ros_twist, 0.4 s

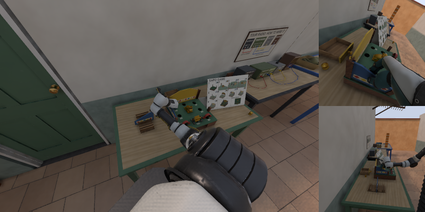R 397 -563 145, 21 -18 -96, -46 -89 7, 0, tips 15 40 125, 24 55 125, 7 55 126, -10 42 57, -21 38 54. Base. Head -46 46. Camera 48 -63 784, 48 -50 -72, -72 -70 0

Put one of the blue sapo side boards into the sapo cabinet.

twist: {linear: {x: -0.002, y: 0.005, z: 0.004}, angular: {x: 0.00, y: 0.00, z: 0.00}}
gripper: {position: 0.000}
thumb: {thumb_x: -0.008, thumb_y: -0.068, thumb_z: 0.029}
index: {index_x: 0.007, index_y: 0.027, index_z: 0.011}
middle: {middle_x: 0.004, middle_y: 0.028, middle_z: 0.016}
ring: {ring_x: 0.000, ring_y: 0.000, ring_z: 0.000}
little: {little_x: 0.000, little_y: 0.000, little_z: 0.000}
cmd_vel: {linear: {x: 0.000, y: 0.000}, angular: {z: 0.000}}
head: {pan: 0.00, tilt: 0.00}
